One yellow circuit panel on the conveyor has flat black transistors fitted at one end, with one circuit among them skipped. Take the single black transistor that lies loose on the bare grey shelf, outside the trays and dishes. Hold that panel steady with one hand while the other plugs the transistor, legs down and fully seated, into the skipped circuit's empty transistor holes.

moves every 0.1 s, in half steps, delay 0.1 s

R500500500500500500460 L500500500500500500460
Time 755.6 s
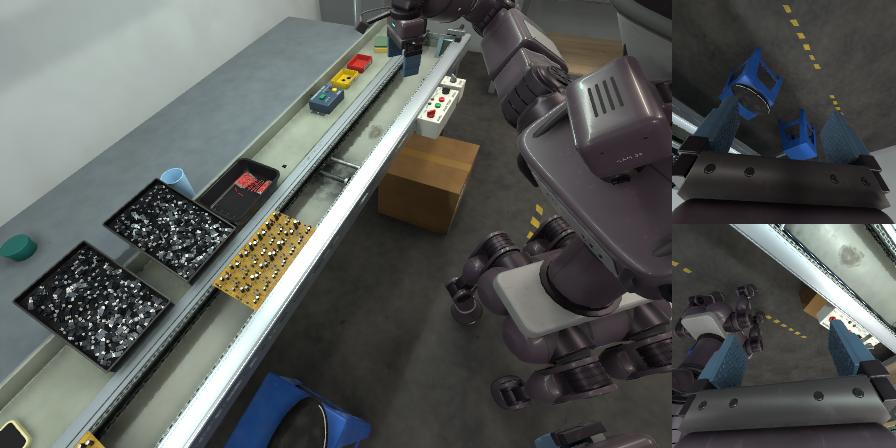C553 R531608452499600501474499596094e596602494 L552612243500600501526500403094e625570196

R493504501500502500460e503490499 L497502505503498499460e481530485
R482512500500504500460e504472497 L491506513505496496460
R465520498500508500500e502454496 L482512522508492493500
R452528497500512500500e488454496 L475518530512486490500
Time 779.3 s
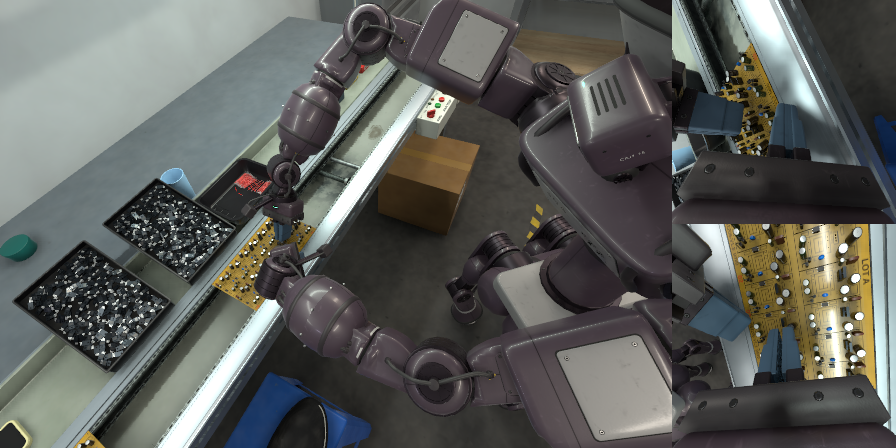C553 R447674367482587453415510551003e509582434 L459679359507571570519568429000e528641278

hold
R500502500
hold
R499502502
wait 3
R497502501
hold
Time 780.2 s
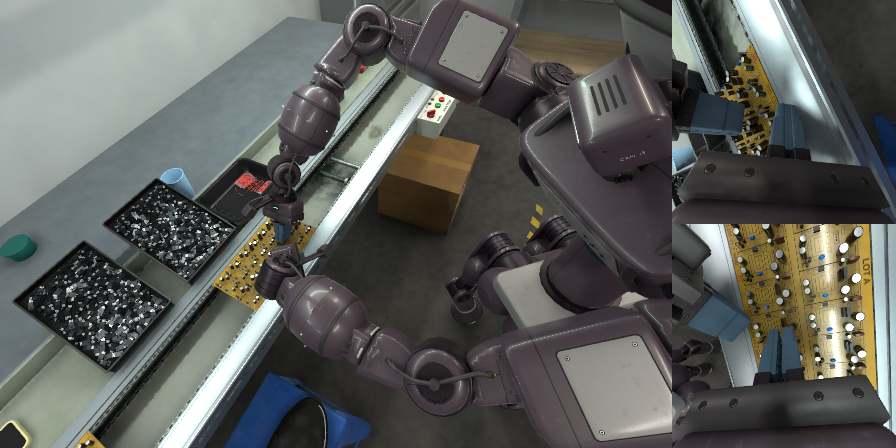C553 R447674367482586453415510551003e509582434 L459680359507571570518569430000e528641278

hold
R496502500
hold
hold
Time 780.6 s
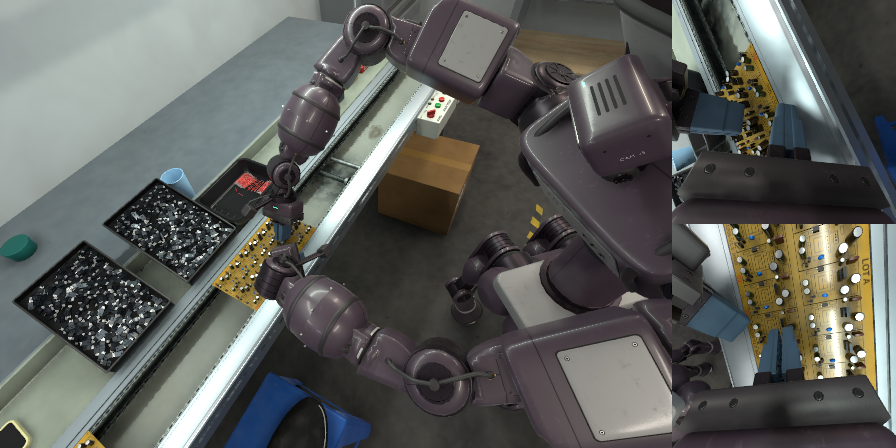C553 R447674367483587453415510551003e509582433 L459680359507571570518569430000e528641278

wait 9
R498502499
hold
R498504499
hold
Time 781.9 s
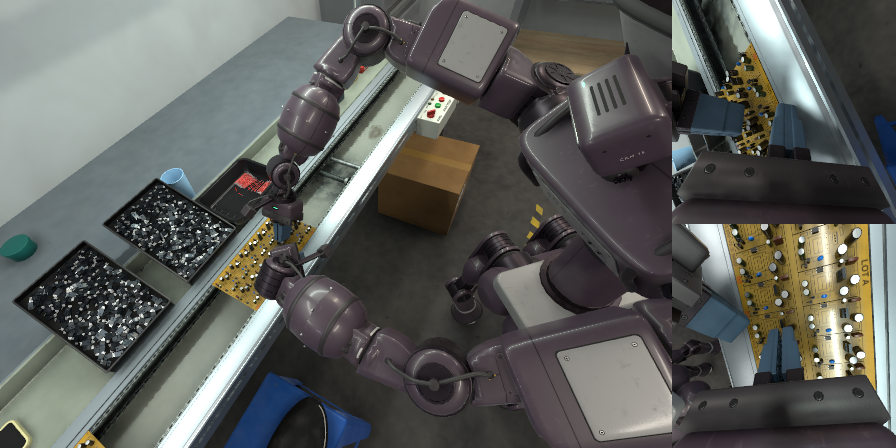C553 R447674367483587453415510551002e509582433 L459680359507571570519568429000e528641278

hold
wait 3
R498504499
L500510500
R500506500
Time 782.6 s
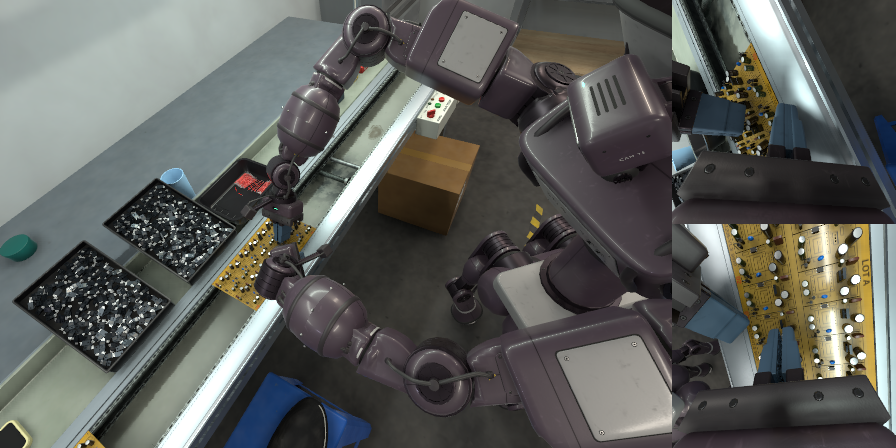C553 R447674367483587453415510551002e509583433 L459680359507571570519568429000e528641278

R499506502
R497506501
R498504499
L500508500
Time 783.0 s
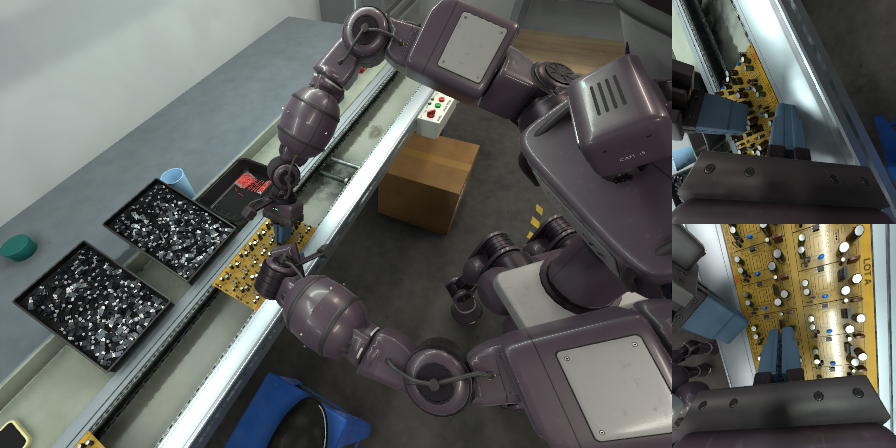C553 R447675367483586453415510551002e508583433 L459680359507571570518569430000e528641278

hold
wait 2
R500502500500500500514
R500502500500500500506
hold
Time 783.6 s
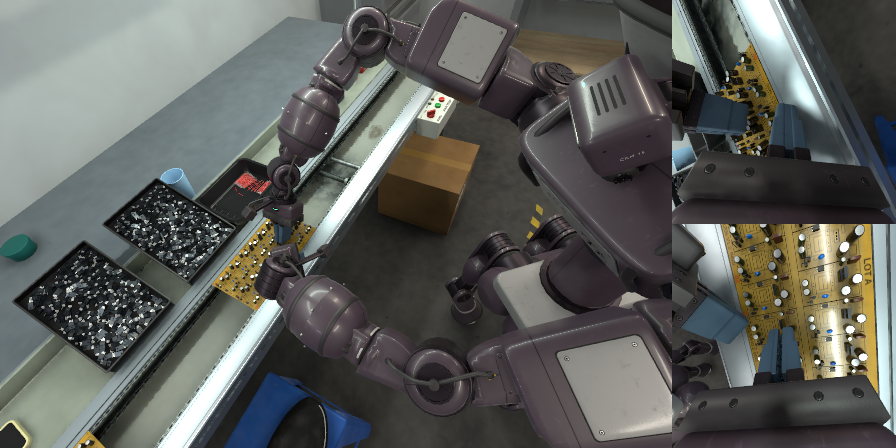C553 R447675367482587453415510551002e508583433 L459680359507571570518568429000e528641278

R497502501
hold
hold
R500500500
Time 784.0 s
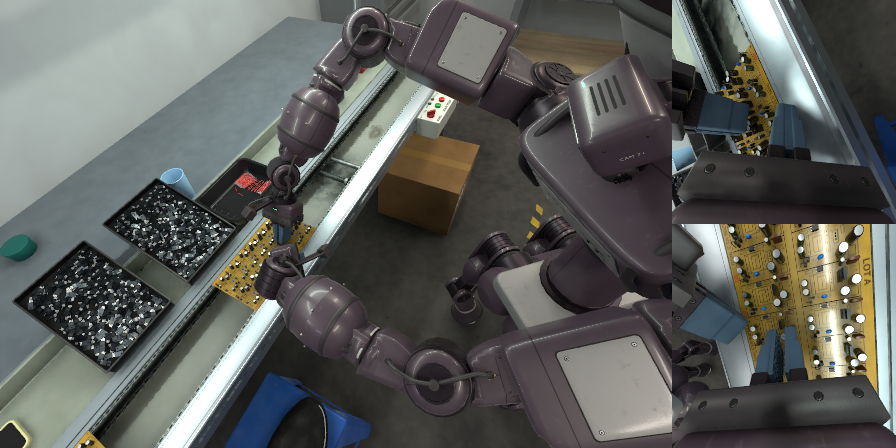C553 R447675367482587453415510551007e508583433 L459680359507571570519568429000e528641278

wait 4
R500496500
R498488499500500500540
R498476499500500500540 L500502500
R500464500500500500540e511482514 L500490500498500499540
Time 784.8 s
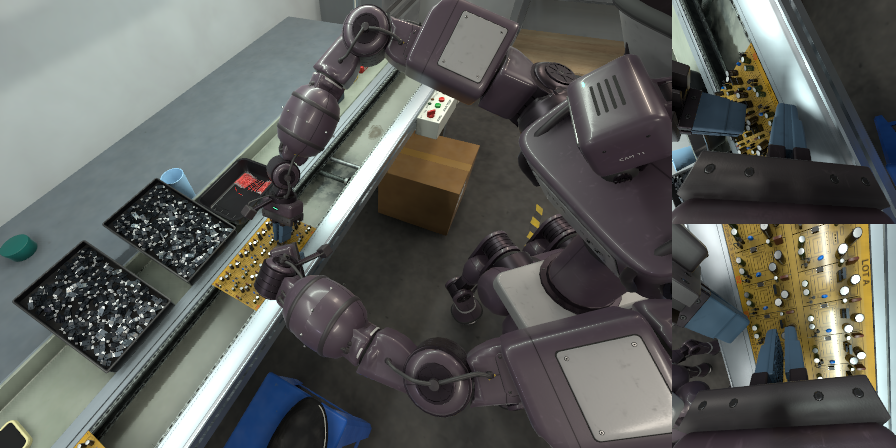C553 R447674367482587453415510551007e509582433 L459680359507571570519568429000e528641278

R503452504500500500533 L499470497500500500540
R502440505 L499448497500500500540
R504432509 L501432489500500500540
R506430514 L500422482500500500534
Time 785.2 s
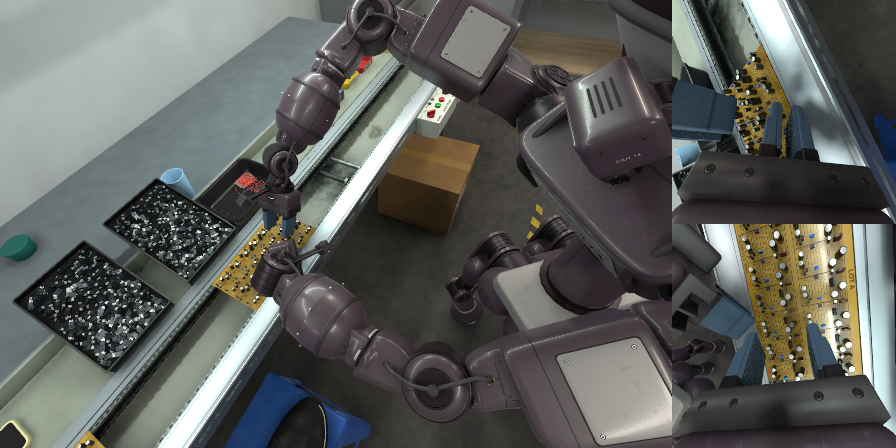C553 R447663368482586453414510551050e512577436 L459673359507571570519568429016e527639276

R505432516 L497418476
R504436513e523478525 L498420474
R504452509e515488519 L499440479
R502470505e510494512 L500464487
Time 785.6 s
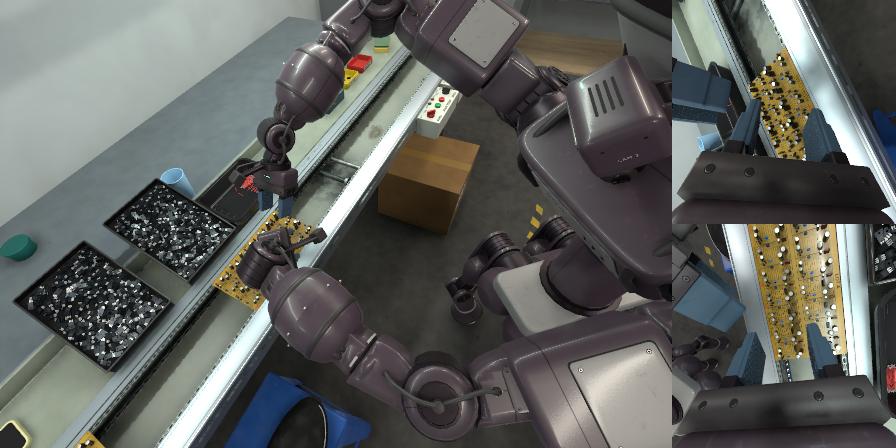C553 R448648371482586453414510551050e517570442 L458656354506571570518568429050e525631270

L498486495
R499496502
hold
hold
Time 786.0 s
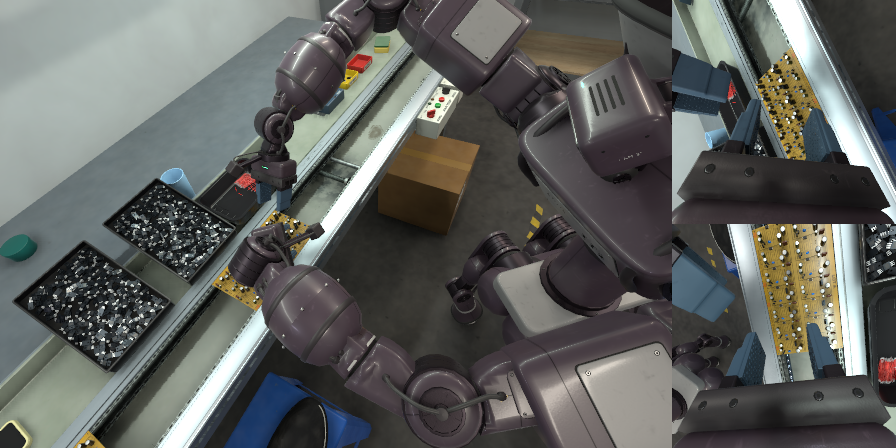C553 R448644372482586453414510551050e518569444 L458650353507571570518568429050e525629268

L498504499
hold
hold
hold
